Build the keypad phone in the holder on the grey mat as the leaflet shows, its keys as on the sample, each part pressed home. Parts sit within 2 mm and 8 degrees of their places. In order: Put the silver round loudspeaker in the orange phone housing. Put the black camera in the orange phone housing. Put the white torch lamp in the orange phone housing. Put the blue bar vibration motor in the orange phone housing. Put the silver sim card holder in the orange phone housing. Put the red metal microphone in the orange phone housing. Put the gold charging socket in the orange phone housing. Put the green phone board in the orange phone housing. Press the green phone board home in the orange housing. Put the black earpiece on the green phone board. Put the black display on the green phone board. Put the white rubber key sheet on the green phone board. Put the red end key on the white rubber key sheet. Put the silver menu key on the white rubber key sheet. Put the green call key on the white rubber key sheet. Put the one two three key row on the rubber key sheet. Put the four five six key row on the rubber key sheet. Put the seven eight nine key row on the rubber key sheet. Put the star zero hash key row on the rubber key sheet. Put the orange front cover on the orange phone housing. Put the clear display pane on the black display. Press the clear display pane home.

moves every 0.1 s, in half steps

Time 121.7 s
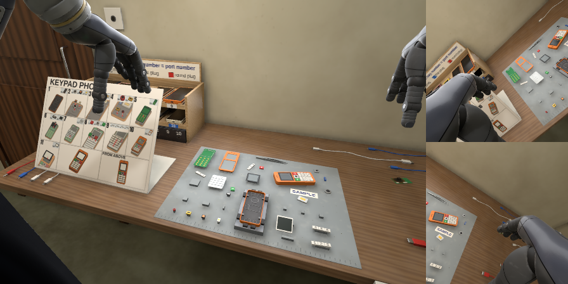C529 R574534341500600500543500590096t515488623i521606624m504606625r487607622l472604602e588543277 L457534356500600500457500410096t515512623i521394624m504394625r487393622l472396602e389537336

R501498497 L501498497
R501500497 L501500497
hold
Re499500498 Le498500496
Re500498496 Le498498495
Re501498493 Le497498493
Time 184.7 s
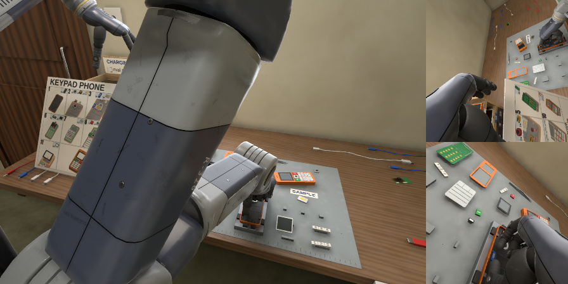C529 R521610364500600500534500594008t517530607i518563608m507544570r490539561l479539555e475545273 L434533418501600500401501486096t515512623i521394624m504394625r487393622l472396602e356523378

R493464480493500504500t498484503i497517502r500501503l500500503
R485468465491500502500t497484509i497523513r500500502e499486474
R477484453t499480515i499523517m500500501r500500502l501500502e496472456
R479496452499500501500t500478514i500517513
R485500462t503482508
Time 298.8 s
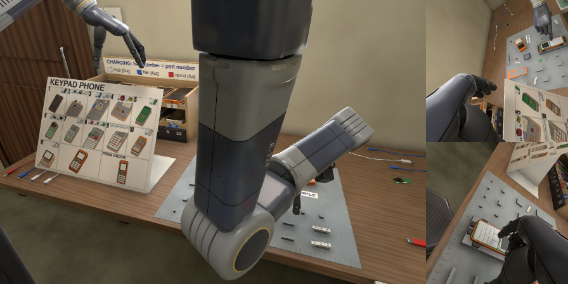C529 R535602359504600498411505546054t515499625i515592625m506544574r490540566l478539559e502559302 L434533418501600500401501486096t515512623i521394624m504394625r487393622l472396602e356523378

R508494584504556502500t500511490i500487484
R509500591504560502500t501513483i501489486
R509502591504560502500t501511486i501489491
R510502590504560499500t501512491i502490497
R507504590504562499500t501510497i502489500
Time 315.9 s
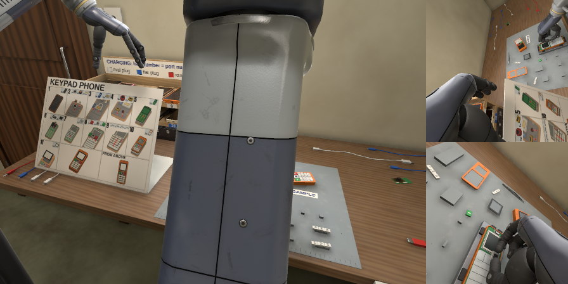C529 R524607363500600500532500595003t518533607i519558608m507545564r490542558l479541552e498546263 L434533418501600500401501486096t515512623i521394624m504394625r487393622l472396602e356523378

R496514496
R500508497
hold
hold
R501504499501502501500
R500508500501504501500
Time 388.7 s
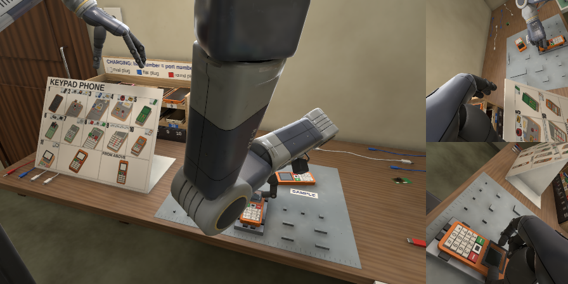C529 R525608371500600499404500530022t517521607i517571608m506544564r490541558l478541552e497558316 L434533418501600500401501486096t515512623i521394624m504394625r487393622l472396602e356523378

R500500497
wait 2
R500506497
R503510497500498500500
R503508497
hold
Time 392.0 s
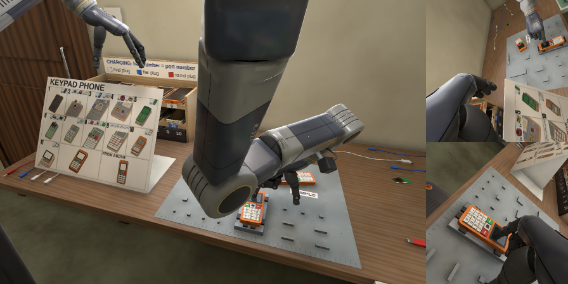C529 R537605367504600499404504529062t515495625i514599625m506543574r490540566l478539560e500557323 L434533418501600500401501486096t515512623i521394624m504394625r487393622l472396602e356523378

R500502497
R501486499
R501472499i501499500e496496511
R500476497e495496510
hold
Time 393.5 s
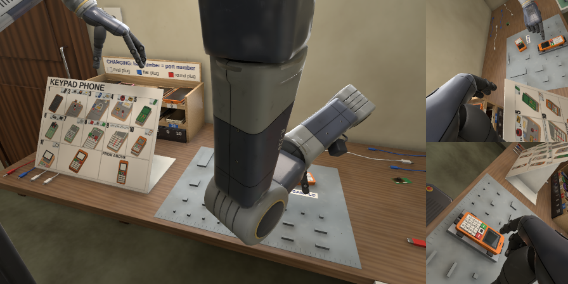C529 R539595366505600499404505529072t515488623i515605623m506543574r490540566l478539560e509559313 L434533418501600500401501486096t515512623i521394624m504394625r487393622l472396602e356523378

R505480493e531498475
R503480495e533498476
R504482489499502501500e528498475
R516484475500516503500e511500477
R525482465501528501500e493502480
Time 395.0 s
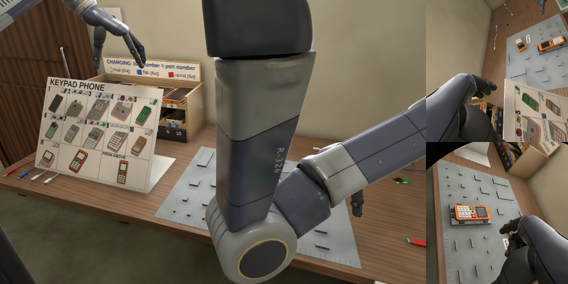C529 R557580342501600499449501586072t515488623i515605623m506543574r490540566l478539560e508559300 L434533418501600500401501486096t515512623i521394624m504394625r487393622l472396602e356523378

R529484461501534501500
R528482462501534501500
R528482462500534500500
R523486466500530500500
R514492480501518501500
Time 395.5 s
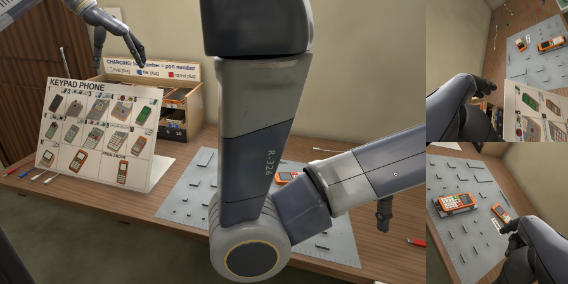C529 R564576332500600500477500597072t515488623i515605623m506543574r490540566l478539560e507559301 L434533418501600500401501486096t515512623i521394624m504394625r487393622l472396602e356523378

hold
hold
hold
hold
hold
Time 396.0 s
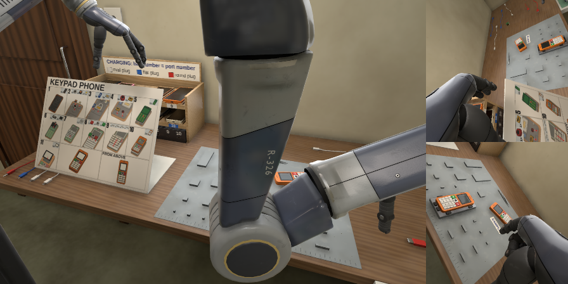C529 R564576332500600500478500598072t515488623i515605623m506543574r490540566l478539560e507559301 L434533418501600500401501486096t515512623i521394624m504394625r487393622l472396602e356523378

hold
hold
hold
hold
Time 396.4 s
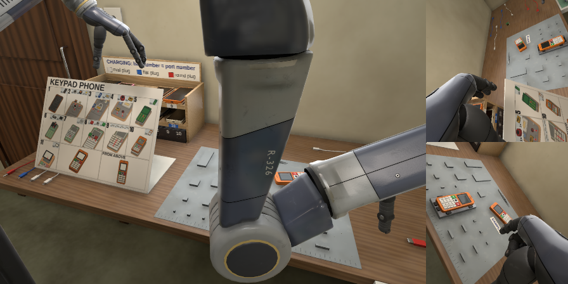C529 R564576332500600500478500598072t515488623i515605623m506543574r490540566l478539560e507559301 L434533418501600500401501486096t515512623i521394624m504394625r487393622l472396602e356523378

hold
hold
hold
hold
hold
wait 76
done
